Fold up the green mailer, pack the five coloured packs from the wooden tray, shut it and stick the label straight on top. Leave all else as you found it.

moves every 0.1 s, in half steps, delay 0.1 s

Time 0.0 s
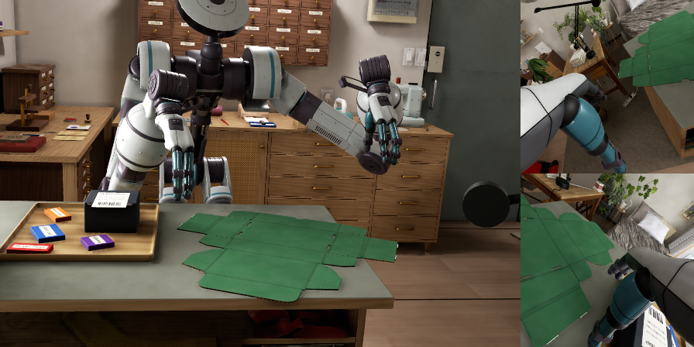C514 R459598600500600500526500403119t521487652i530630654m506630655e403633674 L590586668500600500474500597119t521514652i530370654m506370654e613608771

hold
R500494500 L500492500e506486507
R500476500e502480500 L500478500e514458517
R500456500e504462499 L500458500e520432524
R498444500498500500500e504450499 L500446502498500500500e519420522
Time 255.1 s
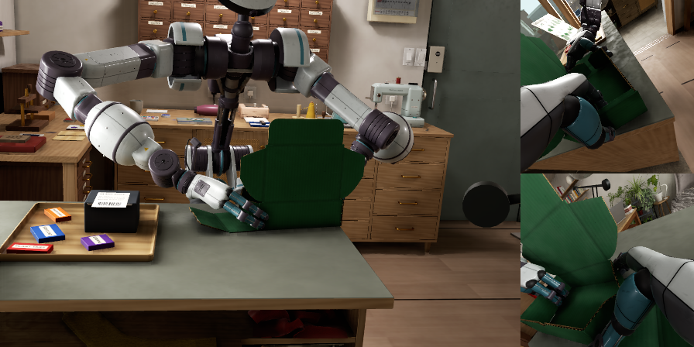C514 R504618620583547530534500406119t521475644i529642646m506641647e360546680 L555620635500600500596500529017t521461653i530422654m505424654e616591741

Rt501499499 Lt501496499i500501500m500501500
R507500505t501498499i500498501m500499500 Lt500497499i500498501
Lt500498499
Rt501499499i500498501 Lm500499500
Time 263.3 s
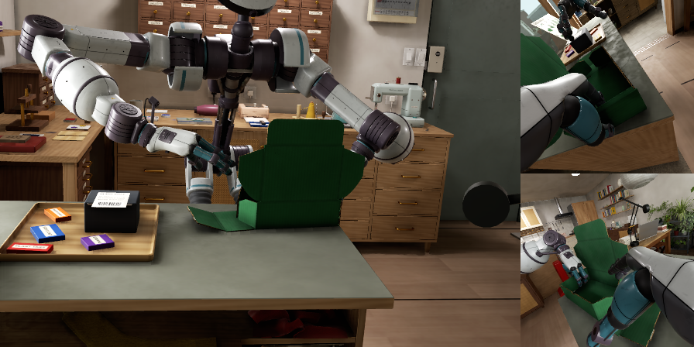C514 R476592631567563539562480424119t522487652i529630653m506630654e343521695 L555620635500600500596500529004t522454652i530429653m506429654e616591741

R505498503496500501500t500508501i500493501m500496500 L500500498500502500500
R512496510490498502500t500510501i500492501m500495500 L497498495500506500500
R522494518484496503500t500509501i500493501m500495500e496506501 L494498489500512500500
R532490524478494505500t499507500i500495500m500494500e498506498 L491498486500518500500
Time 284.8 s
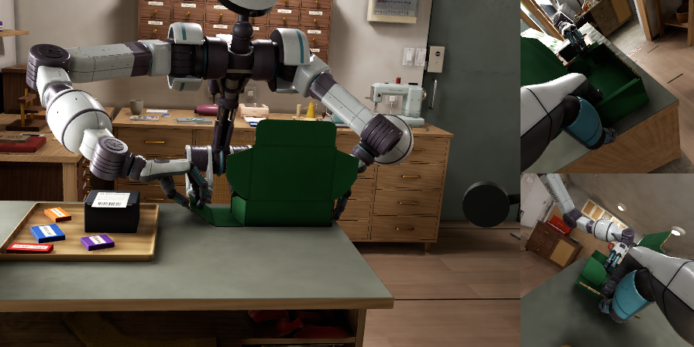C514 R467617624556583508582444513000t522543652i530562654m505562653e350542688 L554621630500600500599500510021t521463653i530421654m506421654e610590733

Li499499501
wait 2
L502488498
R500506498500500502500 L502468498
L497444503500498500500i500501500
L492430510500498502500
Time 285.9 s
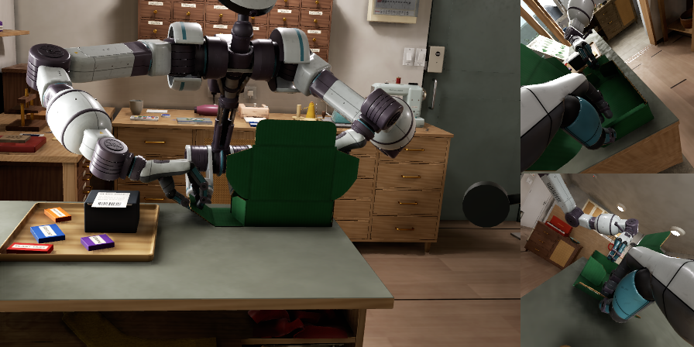C514 R467616624556582509581443513000t522543652i530561654m505562653e350541688 L551600633496600499599504514021t521463653i529421655m506421654e614584732

Ri498475487m501491495 L418468499492498520500
L403486494489500523500
L396498492489502525500
L397500489487502525500
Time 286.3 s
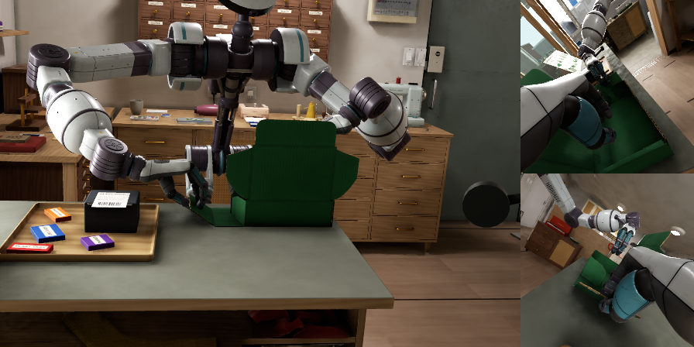C514 R467616624556582509581443513000t522543652i530561654m505562653e350541688 L533594633482598492597519514021t521463653i529421655m506421654e607590730

L399504489487502523500
L402506490488502521500e458542495
L408514489491502516500
L413526486494500511500
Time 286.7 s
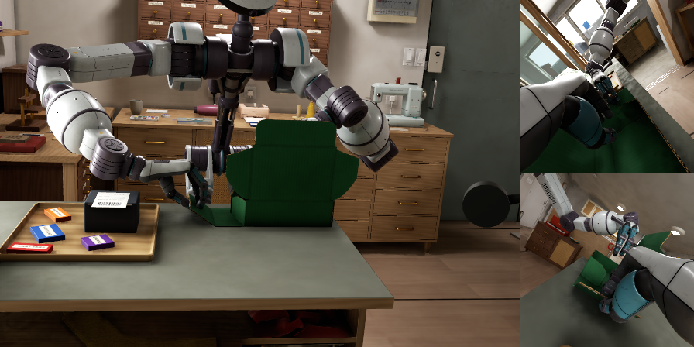C514 R467616624556582509581443513000t522543652i530561654m505562653e350541688 L512594631467593485593534510021t521463653i529421655m506421654e598598728

L419534487495500507500
L430538488
L449534491498500502500
L465522491
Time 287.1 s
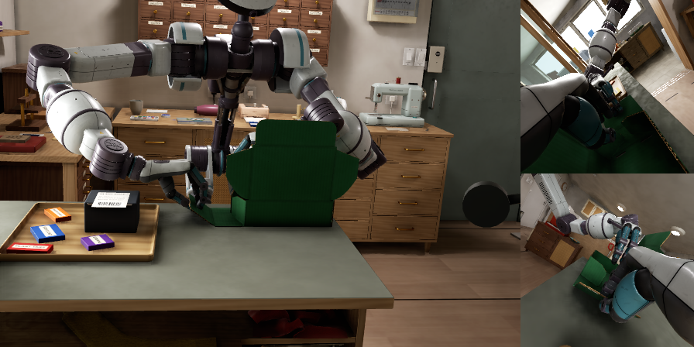C514 R467616624556582509581443513000t522543652i530561654m505562653e350541688 L496601628464592483592538509021t521463653i529421655m506421654e590603726

L483514496
hold
hold
hold
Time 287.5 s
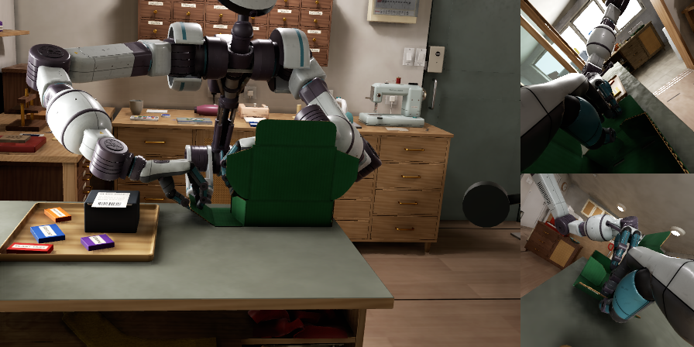C514 R467616624556582509581443513000t522543652i530561654m505562653e350541688 L493603627463591483592539509021t521463653i529421655m506421654e588604726

Rt502529489m501490494
Lt500501500i501499500m499499500
Lt500505500i501496500m499495500
Lt500508500i500492500m500492500
Lt501511500i500490500m500490500
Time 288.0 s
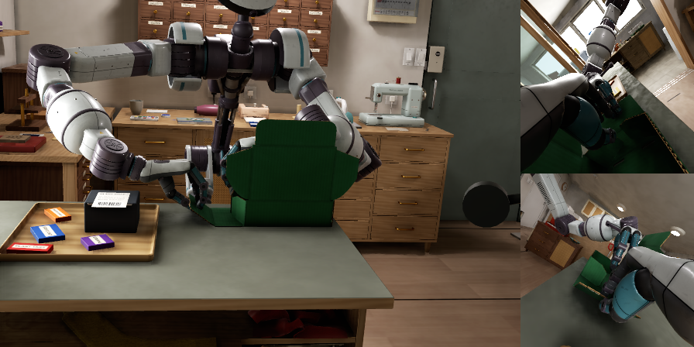C514 R467616624556582509581443513000t521542652i530561654m504562653e350541688 L493603628463591483592539509029t521467653i530417655m506417654e588604726

Lt501511500i500489500m500489500
Lt500510500i500490500m500490500
Lt500507500
hold
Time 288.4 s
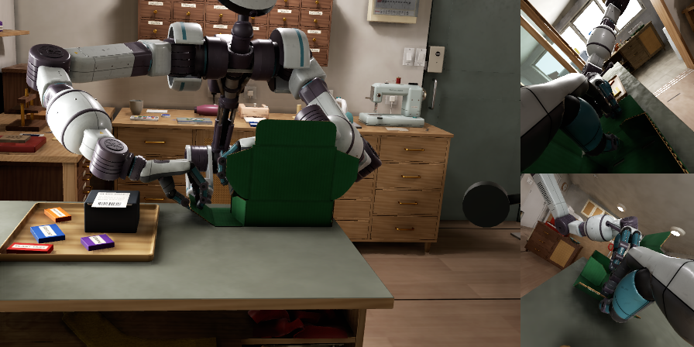C514 R467616624556582509581443513000t521542652i530561654m504562653e350542688 L493603628463591483592539509053t521479653i530405655m506405654e588604726

hold
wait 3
L500504498
L500522500
L500542500
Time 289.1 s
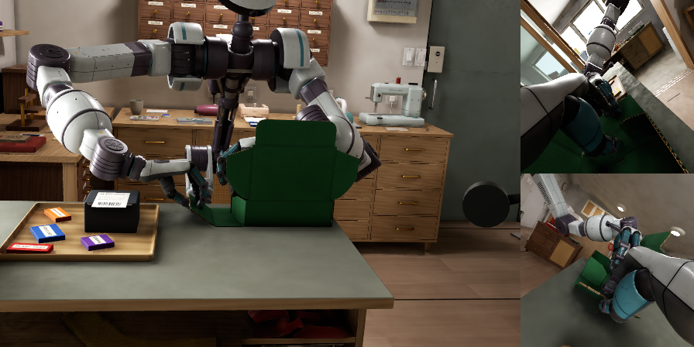C514 R467616624556582509581443513000t521542652i530561654m504562653e350541688 L493605627463591483592539509056t521480653i530404655m506404654e588605726

L500554502
Rt502529489i498475487m503489494 L504552501
L517544504
L532532505500502500500
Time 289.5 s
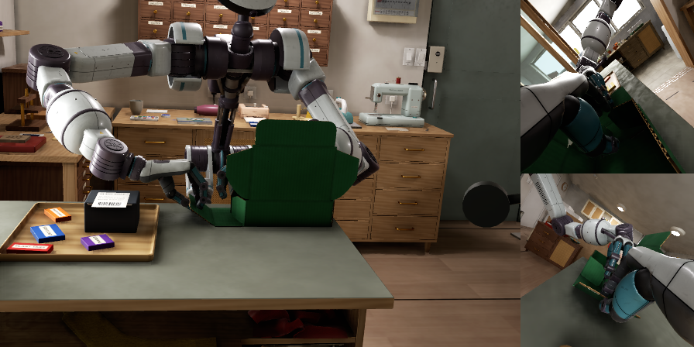C514 R467617624556582509581443513000t522542652i530561654m507562653e350542688 L494615628463591483592539509056t521480653i530404655m506404654e588609730

Rm500491495 L546516506
L555508509e533494521
L559502508
L555502507
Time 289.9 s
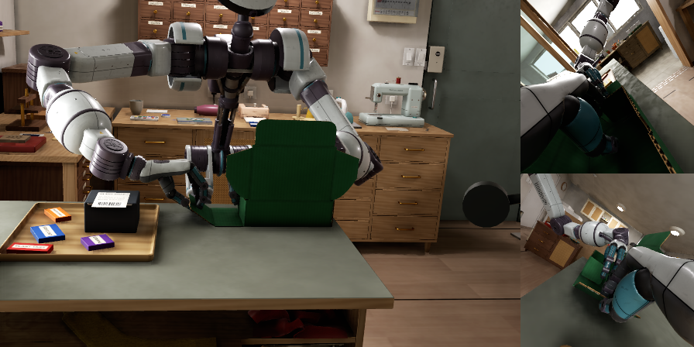C514 R467616624556582509581443513000t522542652i530561654m507562653e350541688 L505617630463591483592539508056t521480653i530404655m506404654e593609734

L540510506i500500499
L523518503
L510518500
Lt500506501
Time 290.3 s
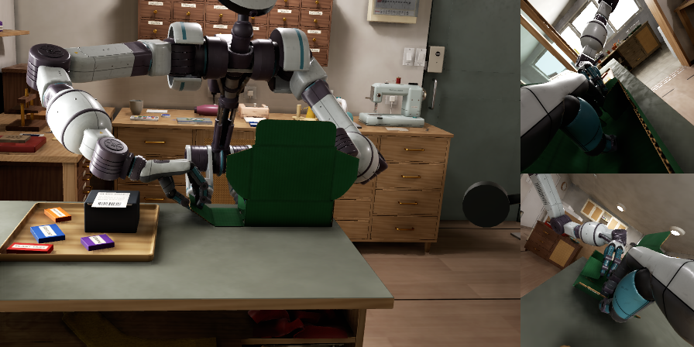C514 R467616624556582508581443513000t522543652i530561654m507562653e350541688 L511618631463591483592539508050t521474652i530403654m506404654e596609737

Lt501509501
Lt501510501
R500506500 Lt501512501
R504502501499500506500 Lt501513501
R509496502499500513500 Lt501515501
R520488506497500523500 Lt501516501i500501501
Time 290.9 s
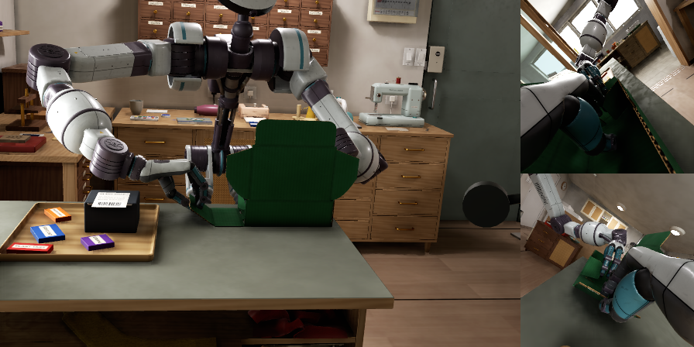C514 R468616624554583508583445513000t522543652i530561654m507562653e350540687 L511618631463591483592539508050t521474652i530403654m506404654e596609737

R526482509497500531500 Lt501516501
R533480509493500536500 Lt501517501
R537480508494500538500 Lt501517501
R538482506494500540500 Lt501518501
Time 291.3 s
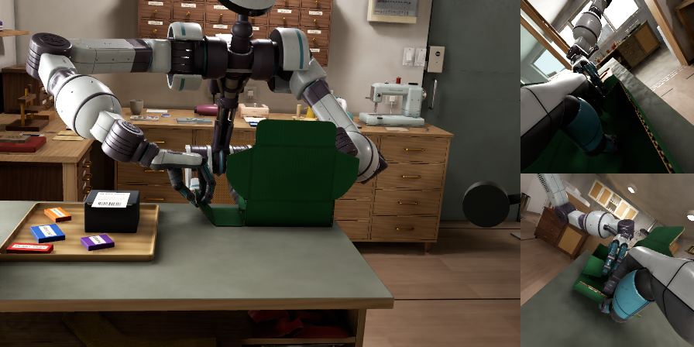C514 R472613625536593505592463514000t522543652i530560654m507561652e354528684 L510618631463592483592538508052t522476653i530404655m506404654e596609737

R538486506494500540500
R540486504494498540500e560424467 Lt500518501
R540482504495498534500e555442472 Li500500499
R534466505497500515500e522476489
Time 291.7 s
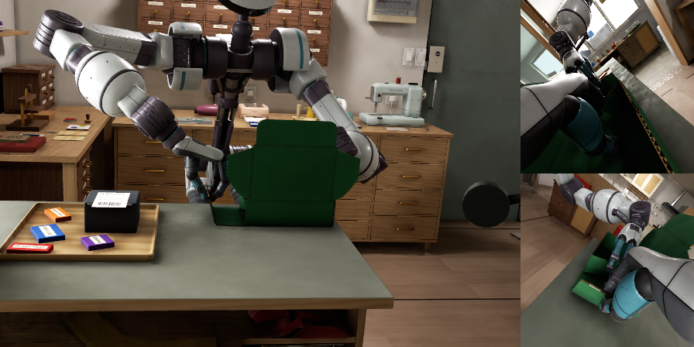C514 R478610626510599502598490515000t522543652i530560654m507561652e365513677 L511617631464592483592538508055t522479653i530404655m506404654e596608736

R528452504501500494500e495502503 Lt500517500
R525444503504500479500e472522514
R529452504506500470500 Lt500517500
R540462506506500470500 L502520498500500502500
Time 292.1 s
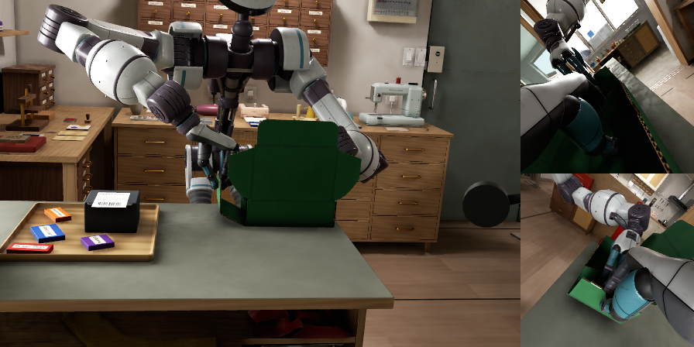C514 R484600627515599502598485514000t521544652i530561654m507561653e362516679 L511617631464592483592538509056t521481653i530404654m506404654e596608736

R546474506505498474500t503526489i498475486 Lt500510500
R546484506504498481500 Lt500499500i500502500m500501500
R540496506503500485500 Lt500494499i500505500m500503499
R525502503502500489500 Lt500493500i500506500
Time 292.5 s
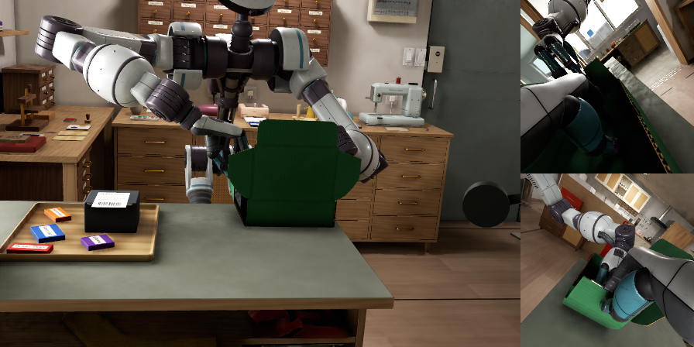C514 R493594629530595504594469514000t521544651i530561654m507562653e363521678 L511617631464592483592537509054t522479653i530404654m506404654e596608737

Lm500503500
R498512498500500502500 Lt500498500m500503500
R489514498500500508500t503525491m500490494 Lm500503500
R483516497499498515500 Lt501502500m500503500
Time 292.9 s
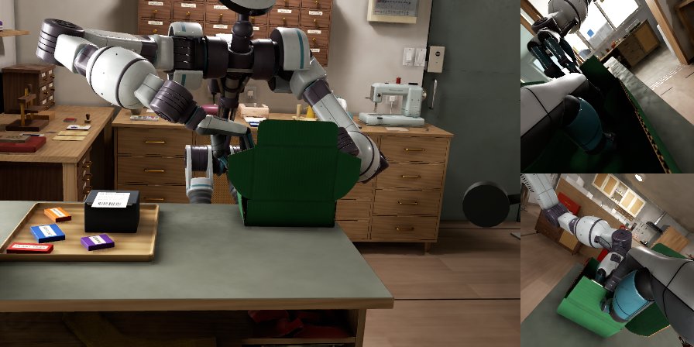C514 R494594629531595504594469514000t521544651i530561654m507562653e363521678 L511618631464592483592538509044t521472652i530409654m506407654e596608737

R478516494498498521500 Lt501502501
R467520491499500523500 Lt501503501
R461522490497500523500
R461522492497500517500
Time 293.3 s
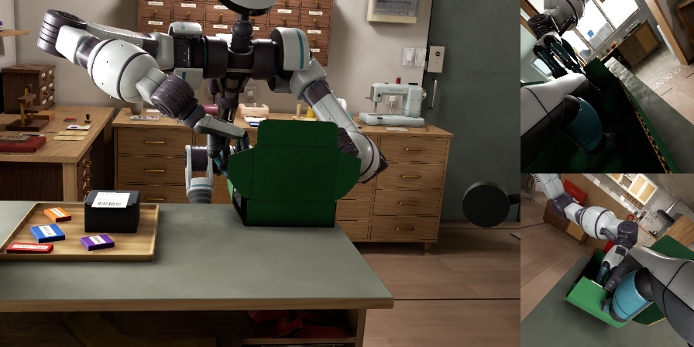C514 R488597628518598502597482514000t522544651i530561654m507561653e364514678 L511618631464592483592538509042t521471652i530409654m506409654e596608737

R470516494499500513500
R483512496
Rt504527490i498475487
hold
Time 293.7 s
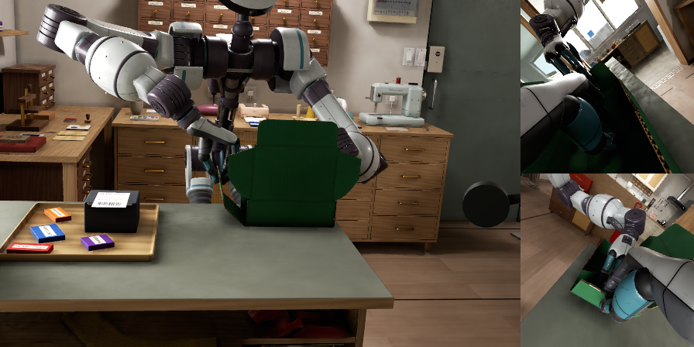C514 R483599627511599501598489514000t522543652i530560654m507561652e364513678 L511618631464592483592538509042t521472652i530410654m506409654e596608737

hold
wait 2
R499500496 Lt500504501
hold
hold
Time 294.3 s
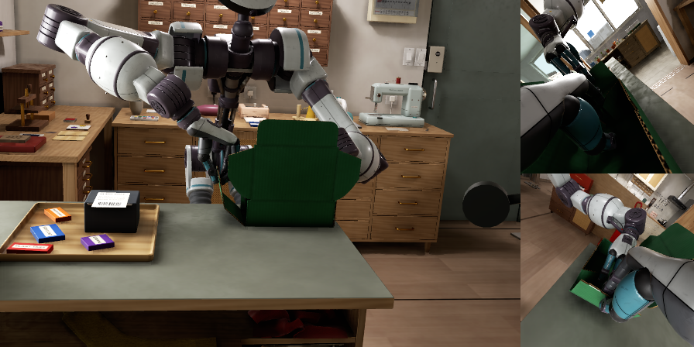C514 R483599627510599501598489514000t522543652i530560654m507560652e364513678 L511618631464592483592538509042t521471652i530410654m506409654e596608737

hold
Rt502514496i499487495m500496498
Rt500501500i500499500m500499500
Rt500499500i500501500m500501500
R500502498i500503501
Rt500500499i500505501m500501499
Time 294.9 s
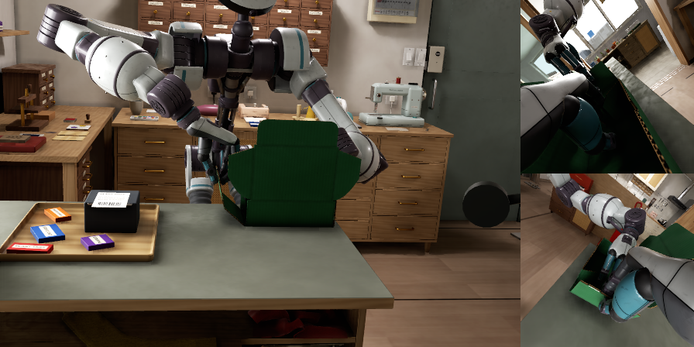C514 R483599627510599501598490514001t522540653i530560654m507561652e364513678 L511618631464592483592538509042t521471652i530410654m506409654e596608737

Ri500503500m500502500
Rt500497499i500506499m500506500
Rt500492501i500512498m500514502
Rt500487501i500525499m499517502
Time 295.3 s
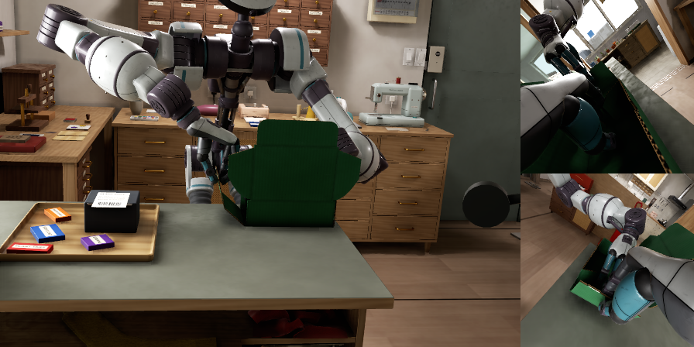C514 R483599627510599501598490514005t522538652i530563654m507565652e364513678 L511618631464592483592538509042t521471652i530410654m506409654e596608737

Rt500488501i500521500m499517502
Rt500489500i500517501m499515501
Rt500490500i500511501m499513500
Rt500490500i500510501m500512500
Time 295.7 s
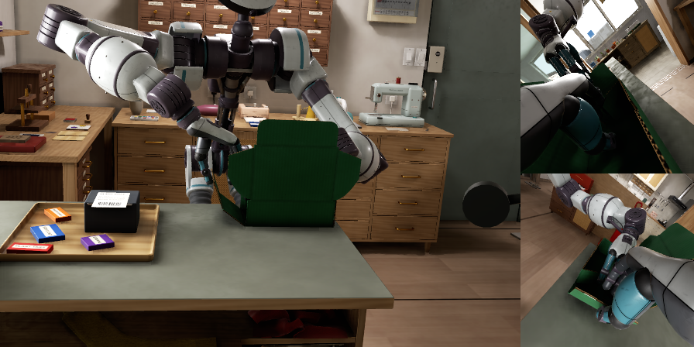C514 R483599627510599501598490514042t522524653i530587654m506586654e364513678 L511618631464592483592538509042t521471652i530410654m506409654e596608737

Rt500494500
Rt500498500
Rt500501500
Rt500502500
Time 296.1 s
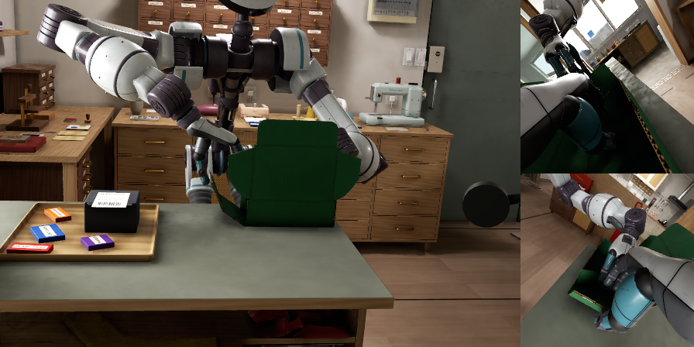C514 R483599627510599501598490514057t522518653i530595655m506596654e364513678 L511618631464592483592538509042t521471652i530410654m506409654e596608737

Rt500503500
R500490498
R500472500e501480504
R498452500 L498502498
R494440499500500498500 L500482500
R471450496502500491500 L502456500
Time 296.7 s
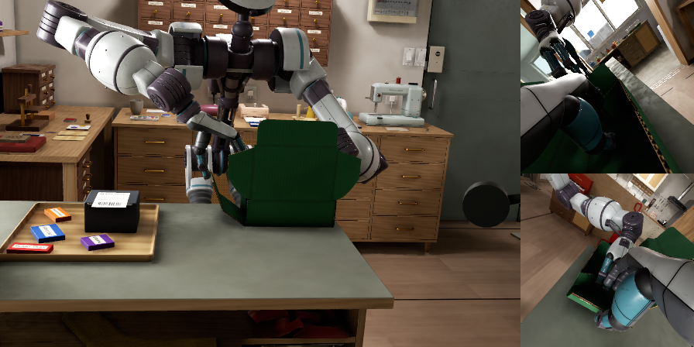C514 R482593627510599501598490514055t522520653i530595655m506596654e363509680 L511618631464592483592538509043t521473653i530410654m506409654e596608737

R435476493504502483500 L504432499t501503500i500498500m500498500
R408502489505502474500 L506430501502494500500t501505500i500495500m500495500
R401516488504502472500 L515440503505484495500i500494500m500495500
R416518489503502477500 L524458505509476492500
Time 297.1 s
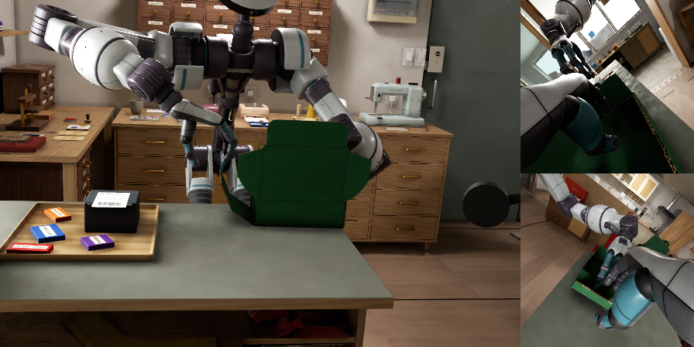C514 R470588625523597503596476513055t522520653i530595655m506596654e349518690 L513605631464592483592538512051t522478653i530406654m506406654e600603734

R439516493503502483500 L532480505510470492500t500502500
R466510495502502489500 L534494505513468493500
R485506497 L534502505513466493500
L530502506510466492500
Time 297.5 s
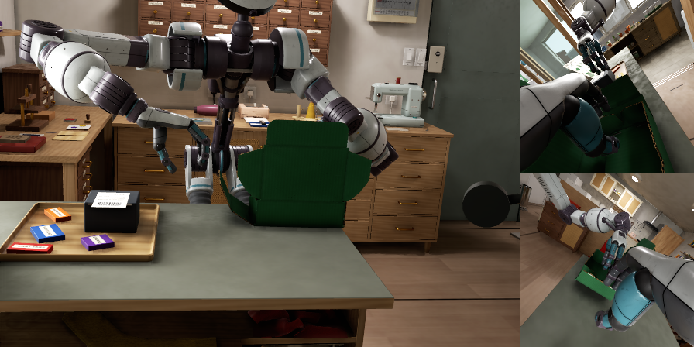C514 R459590624534594504593466512055t522520653i530595655m506596654e343524695 L519601632474595484589530534056t522480653i530404654m506404654e606601738

L530502506510466490500e532484518
Re502492498 L528500506512468489500
L529500504512468491500
L528500504512468491500
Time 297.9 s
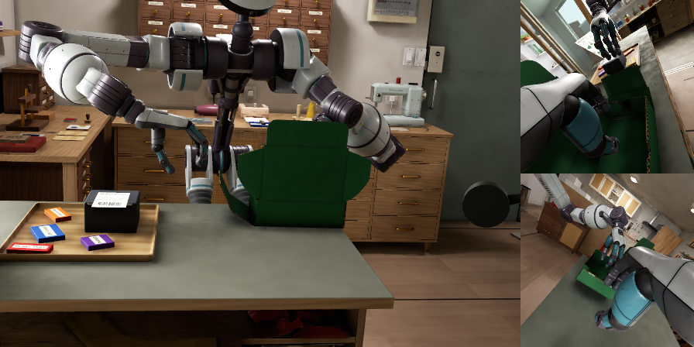C514 R459590624534594504593466511055t522520653i530595655m506596654e343523695 L526602633484598487580521556056t522480653i530404654m506404654e611598741

L530502506512466489500
L528502506512466489500
L529504504510468490500
L529510504510468490500
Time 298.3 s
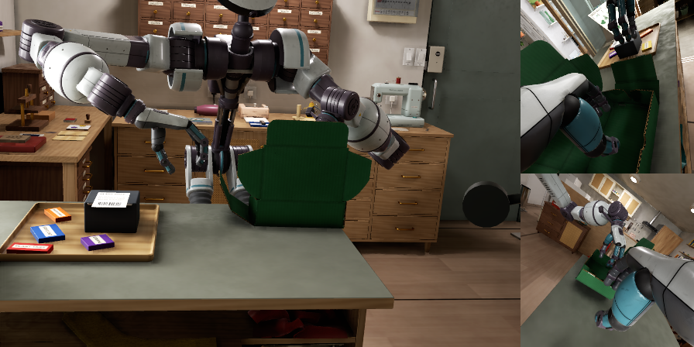C514 R459590624534594504593466511055t522520653i530595655m506596654e343523695 L532602634493599493565510575056t522480653i530403654m506404654e614595741

L530522506512466491500
L524542505510472492500
L513566505505486495500
L505574503502494498500
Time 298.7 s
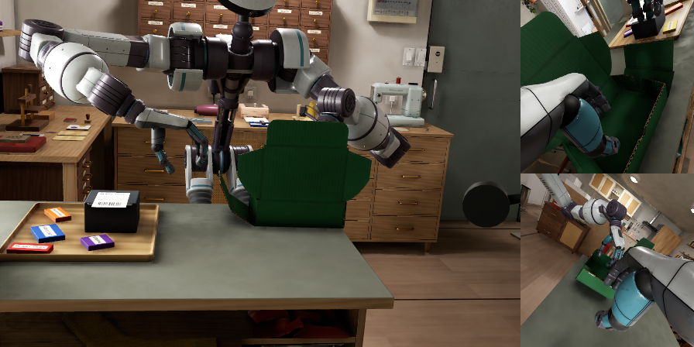C514 R459590624534594504593466511055t522520653i530595655m506596654e343523695 L538608636499600500548501588056t522480653i530403654m506404654e614597744

L502564502
L500546498500500498500
L498536498
L498522498
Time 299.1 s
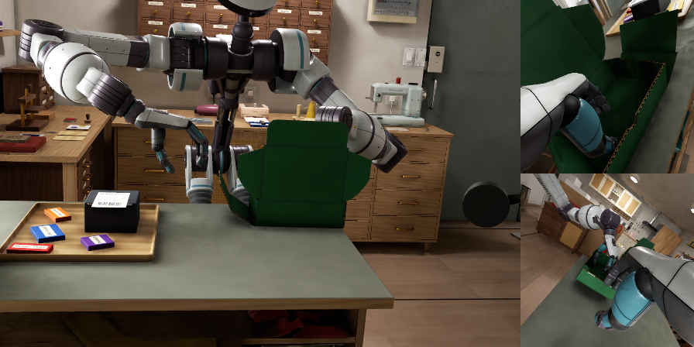C514 R459590624534594504593466511055t522520653i530595655m506596654e343523695 L538620636500600500547500588056t522480653i530403654m506404654e613601747

L500512500
hold
R502502498
Li500500501
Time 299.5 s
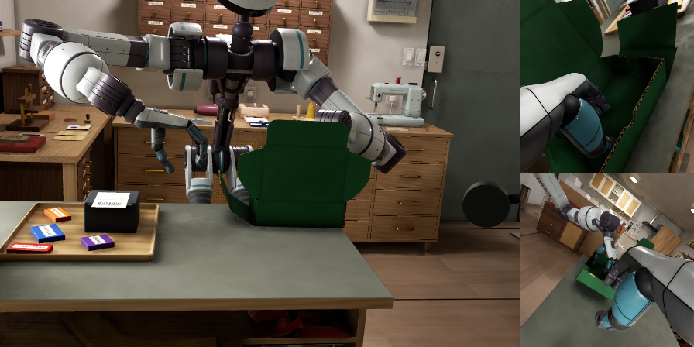C514 R459590624534594504593466511055t522520653i530595655m506596654e343523695 L538621636500600500547500588056t521481653i530404654m506404654e613601747

hold
L500508500t500499500
L506496501
R502504500 L514484499502502500500
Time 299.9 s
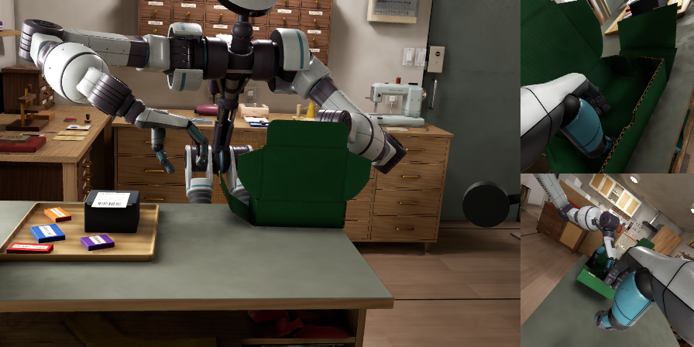C514 R459590624534594504593466511055t522520653i530595655m506596654e343523695 L538621636500600500547500588056t521480653i530404655m506404654e613601747

R507520503501502496500 L533486499500504500500
R514538507502504491500 L543498501500506500500
R519560510501504485500 L533516503e516492519
R524572507501504484500 L514522499
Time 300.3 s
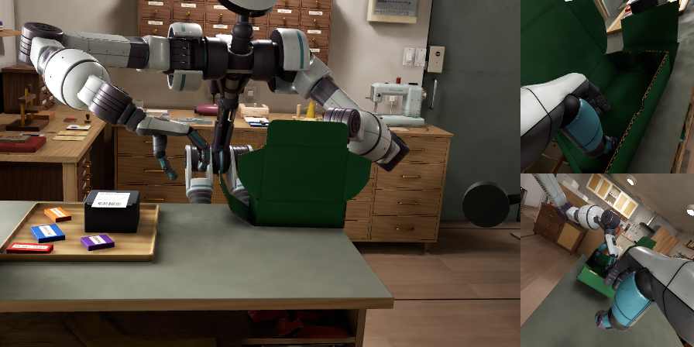C514 R461597625539592504592461509055t522520653i530595655m506596654e343527694 L545620636500600500550500587056t521480653i530404655m506404654e617599749

R522580506503502483500 L500518498
R521576504503500483500
R534556505501500484500
R548532506500500482500
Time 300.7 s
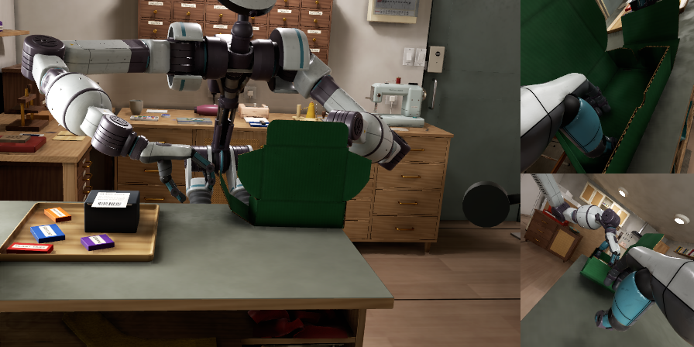C514 R467611626549587505586450508055t522520653i530595655m506596654e346537692 L545621636500600499550501587056t521481653i529405655m506404654e617599750

R559506506502502481500 L500512502
R559492506502502481500
R560482505502500479500
R558482504502500479500m499500500 Li501498499
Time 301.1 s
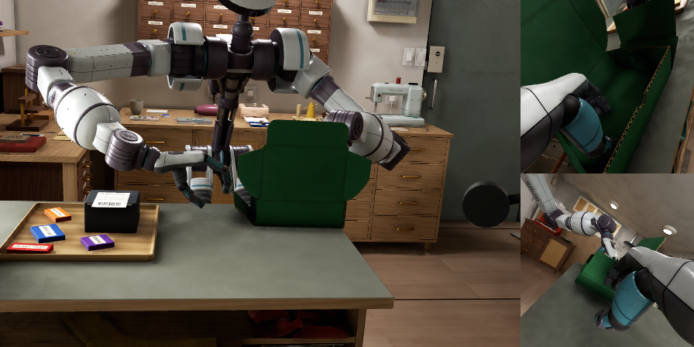C514 R479610628561579506579439507055t522520653i530595655m506596654e349544689 L545621636500600499550501587056t521480653i529404655m506404654e617599750

R560484503502500481500e523526483
R562486503500500482500e526524480 Lt501500501
R564490503501500484500m500501501
R562496503501500487500i500501500 Li500500501
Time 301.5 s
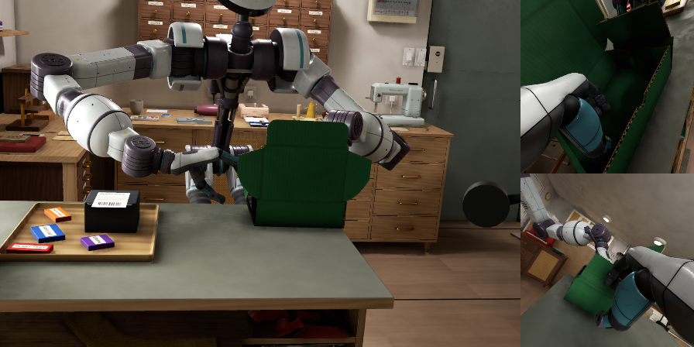C514 R492607629570571507571430507055t522520653i530595654m505596654e355549685 L545621636500600500550500587056t521480653i530403654m506404654e617599749

R560502503
R556508504i500502500
R550506506499502506500i500501500 Li499500500
R544504503497502517500m500501500
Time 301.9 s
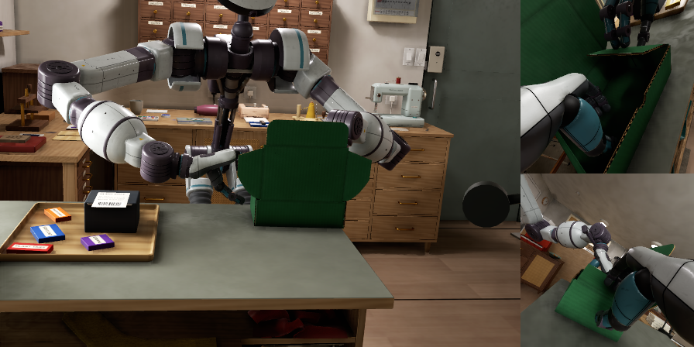C514 R503607630571570507570429506055t522520653i530596654m505595655e361552680 L545621636500600500550500587056t521480654i530403655m506404654e617599750

R535502501498500527500 Lt502501500
R527506500497500533500
R520506500496500538500m501500500 Li500501501
R516508501496500540500
